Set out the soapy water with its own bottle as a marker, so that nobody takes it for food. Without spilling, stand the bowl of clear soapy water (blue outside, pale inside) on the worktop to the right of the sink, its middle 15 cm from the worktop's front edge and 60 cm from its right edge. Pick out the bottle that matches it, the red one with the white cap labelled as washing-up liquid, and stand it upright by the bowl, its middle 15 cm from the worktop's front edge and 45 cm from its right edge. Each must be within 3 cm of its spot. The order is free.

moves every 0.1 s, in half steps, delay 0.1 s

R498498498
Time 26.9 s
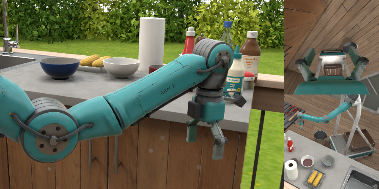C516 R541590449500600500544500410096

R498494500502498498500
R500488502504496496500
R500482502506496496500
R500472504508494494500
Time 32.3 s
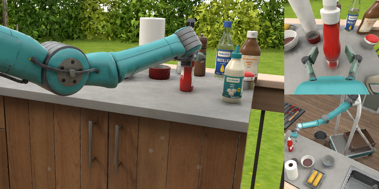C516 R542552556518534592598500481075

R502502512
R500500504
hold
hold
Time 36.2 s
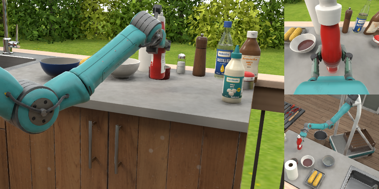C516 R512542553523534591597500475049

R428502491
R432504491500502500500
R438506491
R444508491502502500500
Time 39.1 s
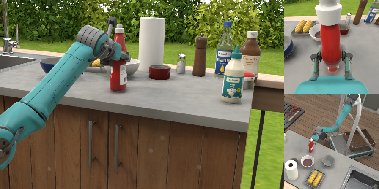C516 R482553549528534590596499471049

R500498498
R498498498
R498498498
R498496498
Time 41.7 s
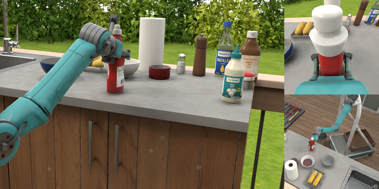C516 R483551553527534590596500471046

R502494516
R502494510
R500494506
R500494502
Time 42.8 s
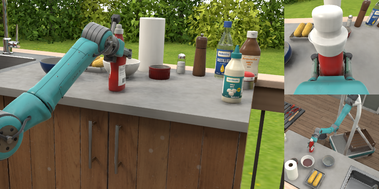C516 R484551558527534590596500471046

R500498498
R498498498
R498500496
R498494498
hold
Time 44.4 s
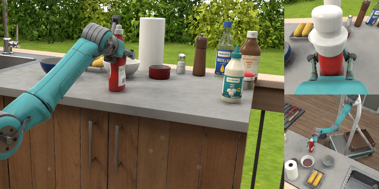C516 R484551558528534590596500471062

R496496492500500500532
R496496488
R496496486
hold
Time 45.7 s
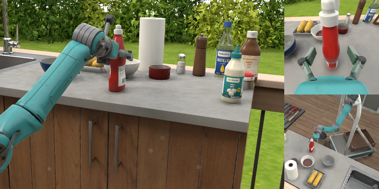C516 R480551543528534590596500471091

R483496448
R486496456
R488496466
R486494474498504504500
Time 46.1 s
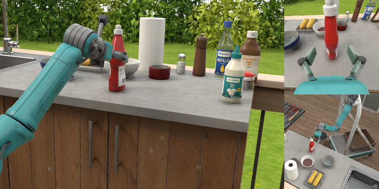C516 R476550532528534590596500471091

R482494476496508508500
R478494478496510512500
R476494480496510512500
R470492486496512514500
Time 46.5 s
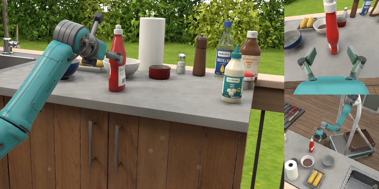C516 R472549528531539587593506464091

R466492492496514514460
R464492496496514514460
R460492498494514516460
R456490504494514518500
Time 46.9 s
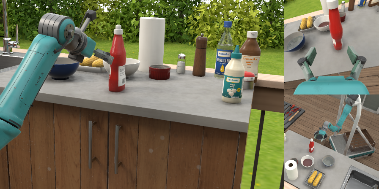C516 R464548527535545582587516454087

R454490510494514518460
R452490515494516518464
R450492517494516518500
R450492521494516518500
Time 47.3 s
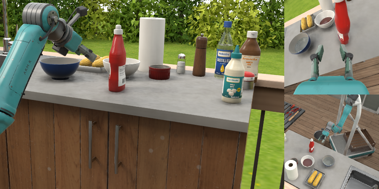C516 R455547530538553576579525444051

R450494525494518520500
R448494529492518520500
R448494531492518520500
R450494531494518520500
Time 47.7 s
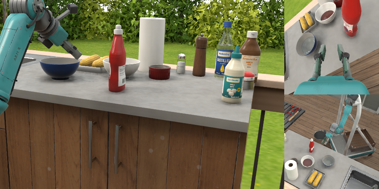C516 R442546537539563567564533431037

R450496531494518522500
R452498533494518522500
R456500532494518520500
R460502532494518520500
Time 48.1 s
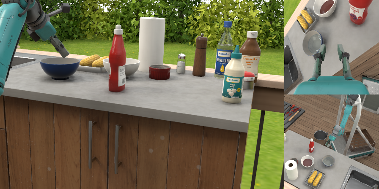C516 R433546544537571560550539422037

R462502530494518520500
R466502528494516520500
R468504528494516522500
R474506526494518522500
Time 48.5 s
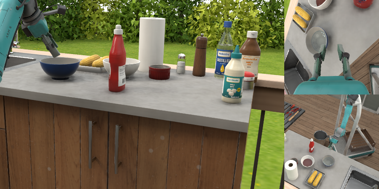C516 R424548552532580550529542414037

R476508522494518520500
R480508520494516518500
R484508520494514518500
R488508516496516520500
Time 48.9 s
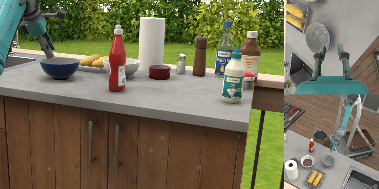C516 R420551558526587542512540409037

R492508512496516518500
R494508510494514516500
R494508510496514516500
R496508506496514516500
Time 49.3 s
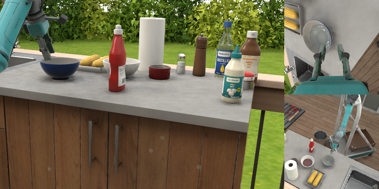C516 R419553561519591536495537407037

R498506504496512516500
R498504504496512514500
R498502502496510512500
R500500500498510512500
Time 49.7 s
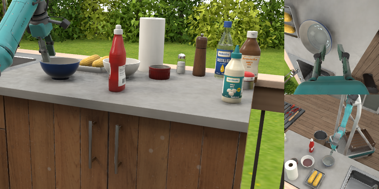C516 R418555562512594531483533407037

R500498498498508510500
R498498496498504506500
R498496498500502502500
hold
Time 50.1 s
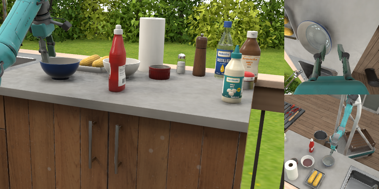C516 R418556562508595530477531408037

hold
R500502498
R500508500
R500514502
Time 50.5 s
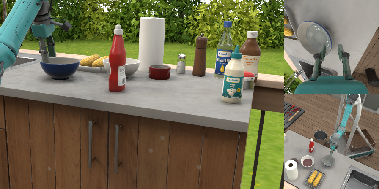C516 R419556563508595530477531408037

R500518504500500500488
R500522504
R500524504
R500524506
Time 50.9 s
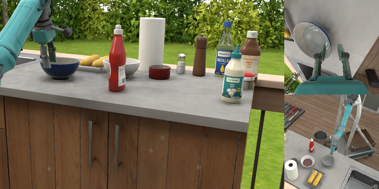C516 R419562564508595530477531408037

R500520506502500502500
R500514502
R502510500
hold
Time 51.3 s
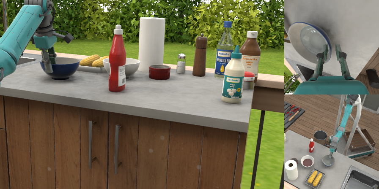C516 R419567566507595530477531408025

hold
R498496498500498500489
hold
hold
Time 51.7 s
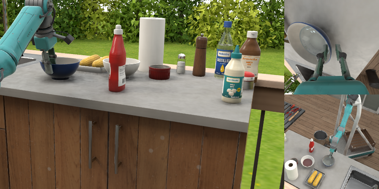C516 R419567566507595530477531408023

hold
R500496498500500500486
hold
hold
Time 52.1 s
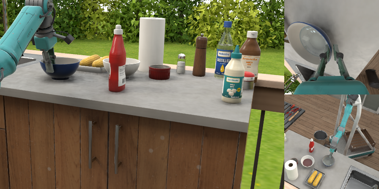C516 R419567566507595530477531408011

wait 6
R498494498
R498492498
R498488496
R500486496
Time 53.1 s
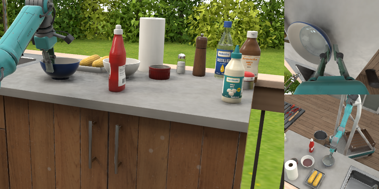C516 R419567566507595530477531407011

R500486498
R500484498
R498482498
R498484498
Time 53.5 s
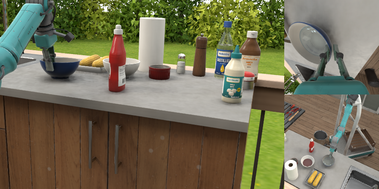C516 R419565566506596529477529407011

R500486498
R500484496504500498500
hold
hold
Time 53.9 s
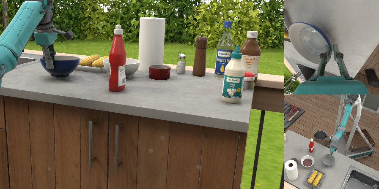C516 R419563566507595529477530407011

R500492498504500500500
hold
hold
R498494496504500498500
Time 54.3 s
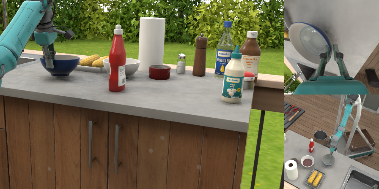C516 R419563566507595530477530407011

hold
R500494496
R502492496504502500500
R504492494506502500500
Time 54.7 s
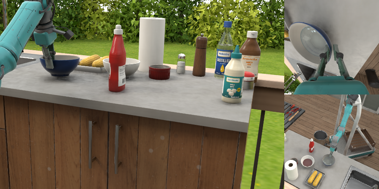C516 R419563565507595530477531408011

R506492490
R508492488504498498500
R510492486504500498500
R512492484
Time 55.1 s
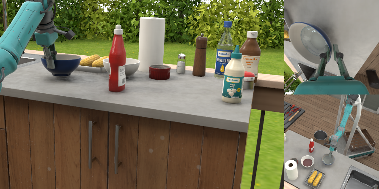C516 R421563563508594532477533408011

R516492482504500500500
R518492478
R520492476506500498500
R522494476
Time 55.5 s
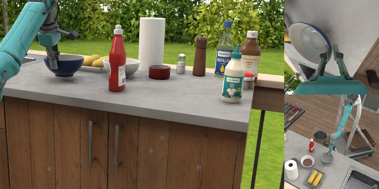C516 R425562559508594533477534409011

R524494474
R524492472
R524494472
R524494472
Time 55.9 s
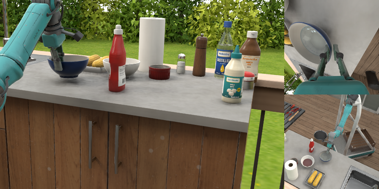C516 R430562554508594534477535409011

R524494472
R524496474
R522500476
R520500478
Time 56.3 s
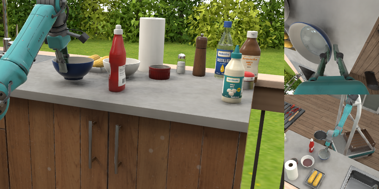C516 R436563549508594534477534409011

R518498480
R516498482
R514498482
R510498484
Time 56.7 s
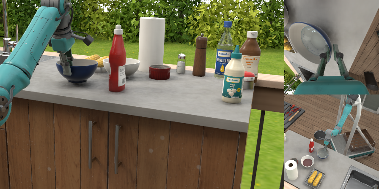C516 R440564545508594533477534409011

R508496488
R506496490
R504496492
R504496494
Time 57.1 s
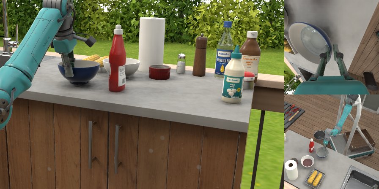C516 R442565543508594533477534409011

R502494494
hold
hold
hold
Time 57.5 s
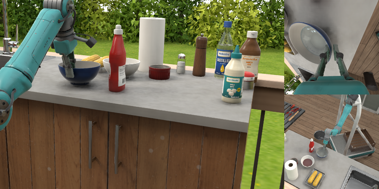C516 R442565542508594533477534409011

R500494498
R500496498
R500498496
R498498496
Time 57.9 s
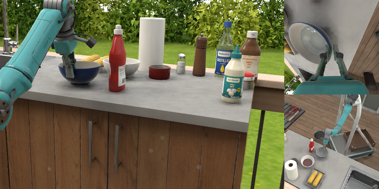C516 R442565542508594533477534409011

R498498496
hold
R500496498
R500496498
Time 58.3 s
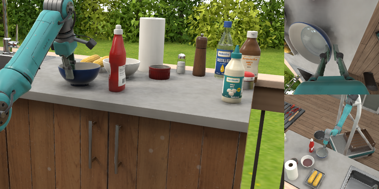C516 R442566542508594533477534409011

R498496498
R498496496
hold
R500496498
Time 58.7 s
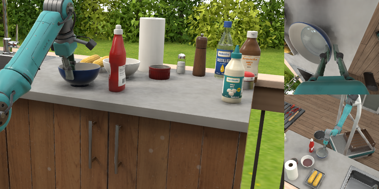C516 R442567542508594534477535409011

hold
R500498498
R498494496
hold
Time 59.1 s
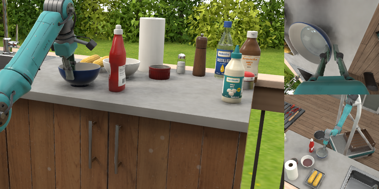C516 R442567542508594534477535409011

hold
R500494498
hold
hold
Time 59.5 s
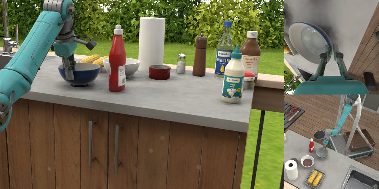C516 R442567542508594534477534409011

hold
R500498498502500500514
R500498498502500500505
hold
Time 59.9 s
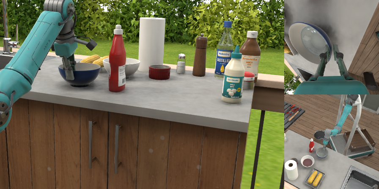C516 R442567542507594534477534409011

hold
hold
hold
R498498498500500500520
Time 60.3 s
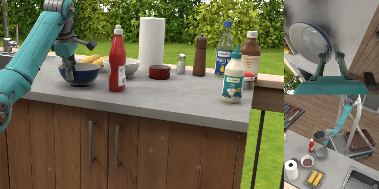C516 R442567542508594534477535409016

hold
hold
hold
hold
